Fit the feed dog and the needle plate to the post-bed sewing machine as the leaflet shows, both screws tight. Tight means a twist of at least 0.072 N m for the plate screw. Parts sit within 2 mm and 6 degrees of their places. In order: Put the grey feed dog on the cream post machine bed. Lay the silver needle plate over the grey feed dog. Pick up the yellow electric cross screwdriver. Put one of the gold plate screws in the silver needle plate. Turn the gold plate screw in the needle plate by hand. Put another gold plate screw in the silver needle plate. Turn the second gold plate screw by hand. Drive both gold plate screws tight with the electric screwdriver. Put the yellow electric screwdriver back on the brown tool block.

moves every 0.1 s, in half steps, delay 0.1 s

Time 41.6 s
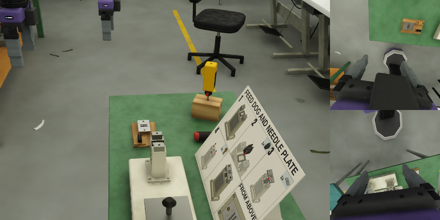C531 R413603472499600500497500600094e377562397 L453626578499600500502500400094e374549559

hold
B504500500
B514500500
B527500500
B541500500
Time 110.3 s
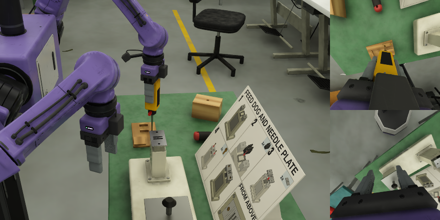C531 R468641418499600501534500594062e411617364 L494664529498600499467499405047e435551547

hold
hold
hold
hold
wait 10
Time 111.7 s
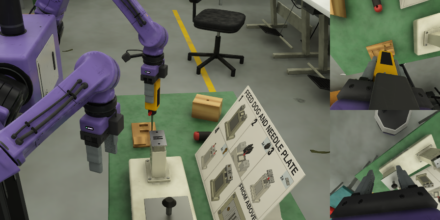C531 R467641418499600501534500594062e411617364 L494664529498600499467499405047e435551547

L498500500
hold
L498498500
L500496500
hold
L500494500
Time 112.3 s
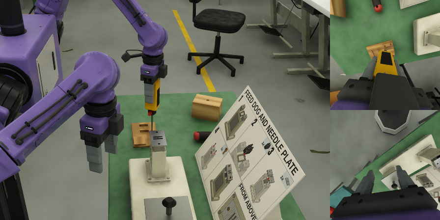C531 R468641418499600501534500594062e411617364 L494664529498600499467499405047e435551547

L500494500
L500492500
hold
L500492500
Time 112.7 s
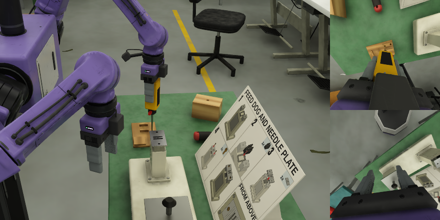C531 R467641418499600501534500594062e411617364 L494663529498600499467499405047e434551547

hold
L500494500
L500494498
L500494498
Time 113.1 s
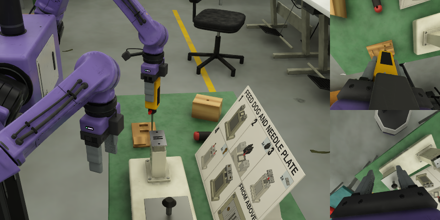C531 R468641418499600501534500594062e411617364 L494662529498600499467499405047e434551548

L500492498
L498492502498500498500
hold
L498494502
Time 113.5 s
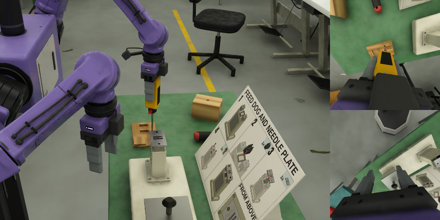C531 R468641418499600501534500594062e411617364 L494662529499600498467498405047e433550548

L498494502
L500494500
L500494498
L500494498
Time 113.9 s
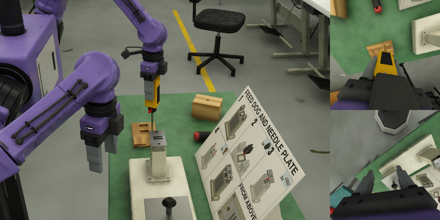C531 R468641418499600501534500594062e411617364 L494661529499600498467498405047e433550548

L500492498
hold
L500492500
hold
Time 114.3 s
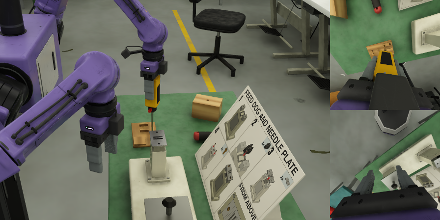C531 R468641418499600501534500594062e411617364 L494660529499600498467498406047e433550548

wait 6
L500496500
hold
hold
hold
L498496500
hold
hold
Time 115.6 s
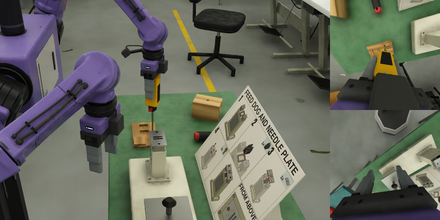C531 R468641418499600501534500594062e411617364 L494660529499600498467498405047e432550548

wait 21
L500496500
L500492500
L502490500
L500488500
L500488500
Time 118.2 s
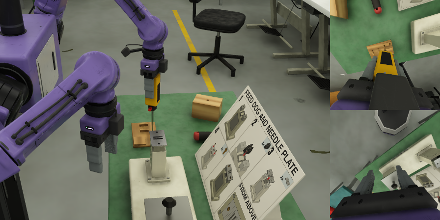C531 R468641418499600501534500594062e411617364 L494659529499600498467498406047e432550549

L500488500
L500488500
L500488500
L500486502
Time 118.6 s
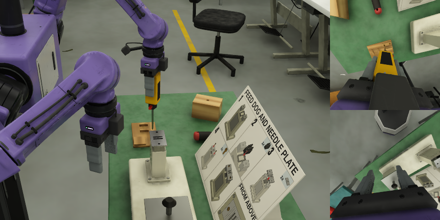C531 R468641418499600501534500594062e411617364 L494657529499600498467498405047e431549549

L498486502
L500486502
L500488500
L500490500
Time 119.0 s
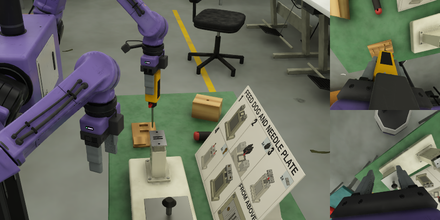C531 R467641418499600501534500594062e411617364 L494655529499600498467498405047e430549549

L500492500
hold
hold
hold
hold
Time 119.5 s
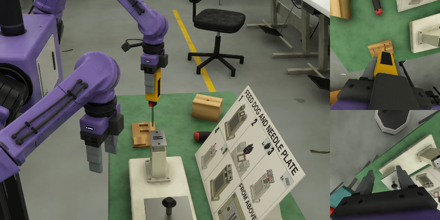C531 R468641418499600501534500594062e411617364 L494655529499600498467498405047e430548549

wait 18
L498502500
L498504500
L498508500
L498508500
L498508500
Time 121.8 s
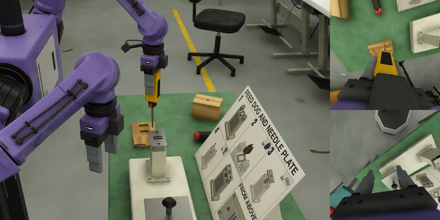C531 R468641418499600501534500594062e411617364 L494656529499600498467498406047e430549549

L498506502
L500506502
L500506502
L500506500
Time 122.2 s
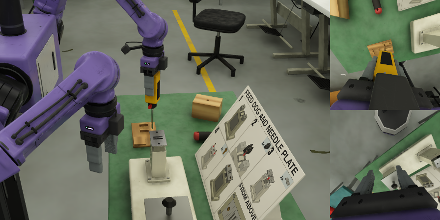C531 R467641418499600501534500594062e411617364 L494657529499600498467498406047e431549549

L500506500
L498506500
L498506502
L498506502
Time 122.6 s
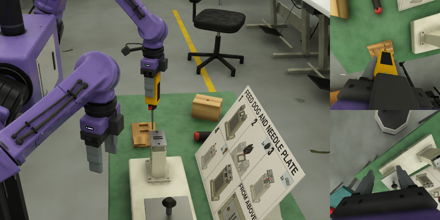C531 R468641418499600501534500594062e411617364 L494659529499600498467498406047e432549549

L500506502
L500508500
L500508500
L498508500
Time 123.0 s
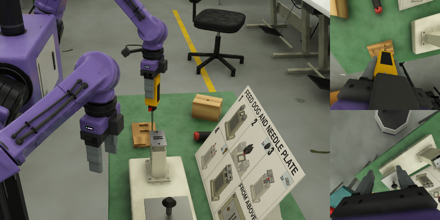C531 R468641418499600501534500594062e411617364 L494660529499600498467498406047e433550549

L498506502
L496506502
L498506502
L498508500
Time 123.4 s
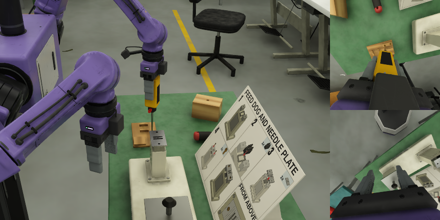C531 R467641418499600501534500594062e411617364 L493662530499600498467498405047e433550549

L498508500
L498508500
hold
L500502502
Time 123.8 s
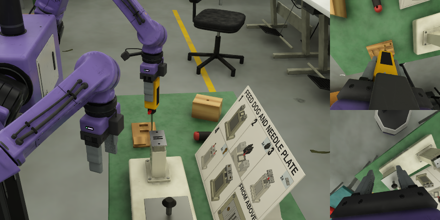C531 R468641418499600501534500594062e411617364 L493663530499600498467498406047e434551548

hold
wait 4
L498500500
hold
L498502500
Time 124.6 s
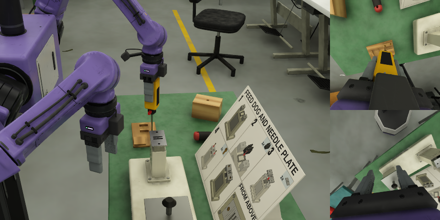C531 R468641418499600501534500594062e411617364 L493663530499600498467498405047e434551548

L500502500
L500502500
L500502500
hold
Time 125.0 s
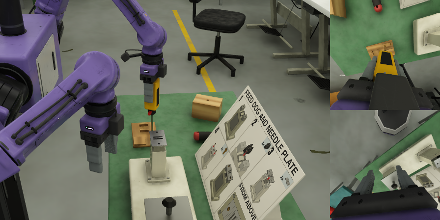C531 R467641418499600501534500594062e411617364 L493664530499600498467498405047e435551548

hold
hold
hold
hold
L500498500
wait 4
L500498500
L500496500
L500494500
hold
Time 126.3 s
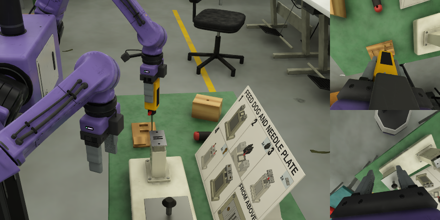C531 R468641418499600501534500594062e411617364 L493664530499600498467498406047e434551548

L500492500
L498494500
hold
hold
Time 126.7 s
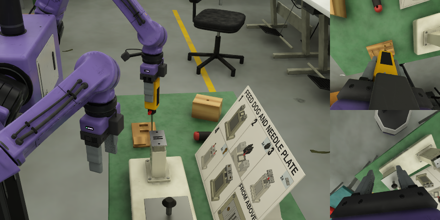C531 R468641418499600501534500594062e411617364 L493663530499600498467498405047e434551548

L498498500
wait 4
L498500500
L498502500
hold
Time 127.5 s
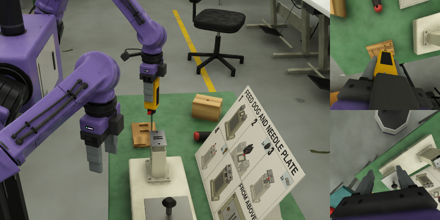C531 R468641418499600501534500594062e411617364 L493663530499600498467498405047e434551548

L498502500
L500502502
L500502502
hold
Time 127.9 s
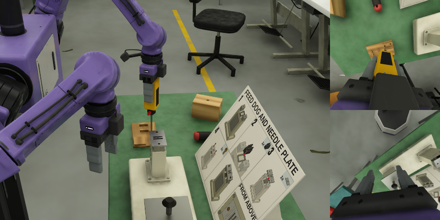C531 R467641418499600501534500594062e411617364 L493664530500600498467498406047e434551548

hold
hold
hold
hold
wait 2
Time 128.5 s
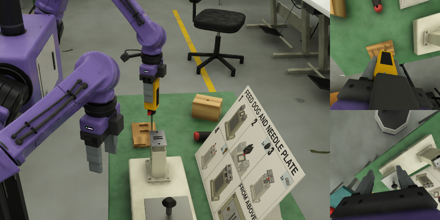C531 R467641418499600501534500594062e411617364 L493664530500600498467498406047e434551548

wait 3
L500498500
hold
L500496500
L498494500
hold
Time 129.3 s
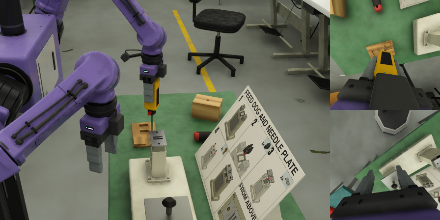C531 R468641418499600501534500594062e411617364 L493664530499600498467498405047e434551548

L498496502
hold
L498498502
hold
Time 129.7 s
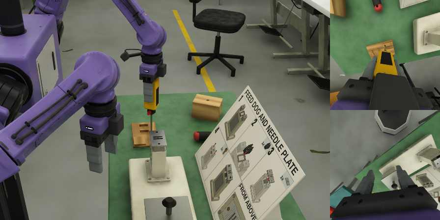C531 R468641418499600501534500594062e411617364 L493663530499600498467498405047e434551549

hold
hold
hold
L500500502
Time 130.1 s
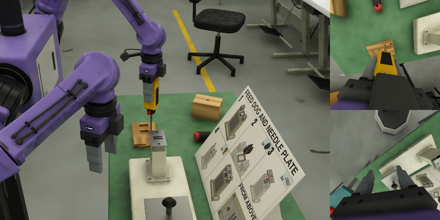C531 R467641418499600501534500594062e411617364 L493663530499600498467498405047e434550549

hold
L502502502
hold
hold
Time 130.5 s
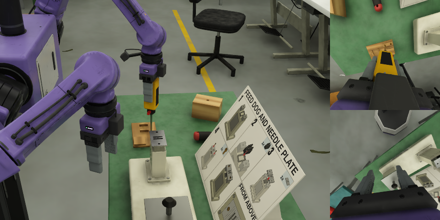C531 R467641418499600501534500594062e411617364 L493664530499600498467498406047e434551549

L500502500
hold
L500500500
hold
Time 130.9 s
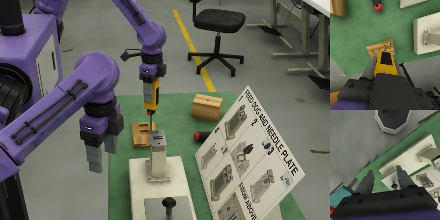C531 R467641418499600501534500594062e411617364 L493664530499600498467498405047e434551549

hold
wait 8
L500498500
hold
L502496502
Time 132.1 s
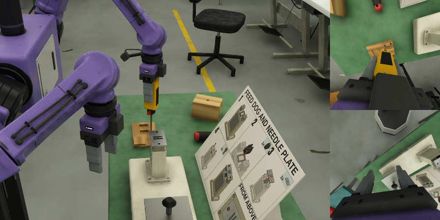C531 R467641418499600501534500594062e411617364 L493664530499600498467498405047e434551549

L504498502
L506498504
L504498502
hold
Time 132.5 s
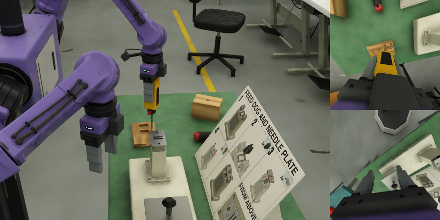C531 R468641418499600501534500594062e411617364 L493664530499600498467498405047e434551549

hold
L500496500
hold
L500498500
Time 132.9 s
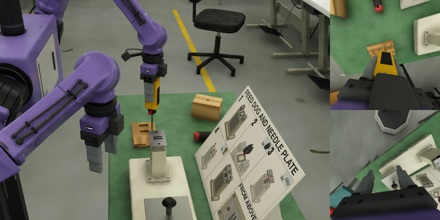C531 R468641418499600501534500594062e411617364 L493663531499600498467498406047e434551549

L498500498
L498502498
L498502498
L498502500
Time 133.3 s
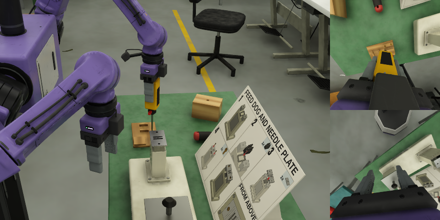C531 R468641418499600501534500594062e411617364 L493664530499600498467498405047e435551549

L500504500
L500502500
hold
hold
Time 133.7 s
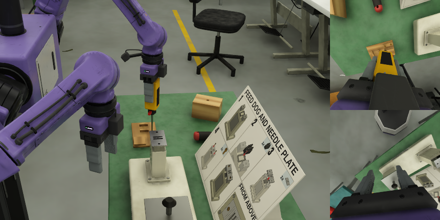C531 R467641418499600501534500594062e411617364 L493664530499600498467498405047e435551549

hold
hold
L500500500
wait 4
L500498500
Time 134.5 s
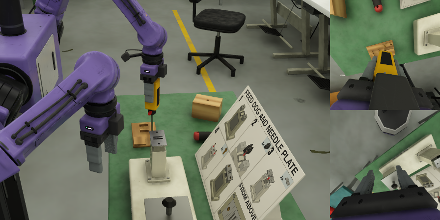C531 R467641418499600501534500594062e411617364 L493664530499600498467498405047e435551549

L500496500
hold
L500494500
hold
hold
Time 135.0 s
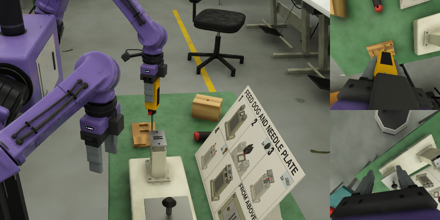C531 R468641418499600501534500594062e411617364 L493663530499600498467498406047e434551549

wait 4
L500498500
hold
L500500500
hold
L500502500
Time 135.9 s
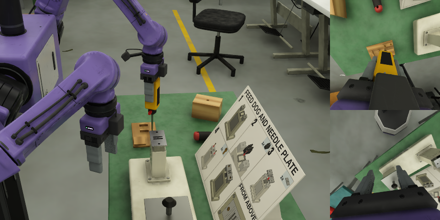C531 R468641418499600501534500594062e411617364 L494663530499600498467498405047e435551549

L500502500
L500502500
L500502500
hold
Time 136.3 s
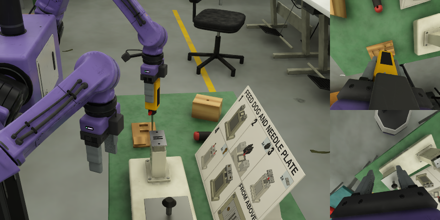C531 R467641418499600501534500594062e411617364 L494664530499600498467498406047e435551548

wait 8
L500498500
hold
hold
hold
hold
hold
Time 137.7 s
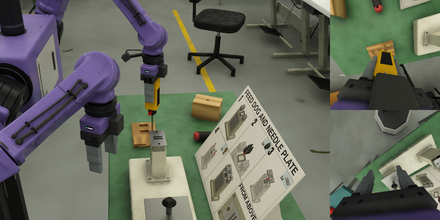C531 R467641418499600501534500594062e411617364 L494664530499600498467498406047e435551548

L500502500
hold
L500504500
hold
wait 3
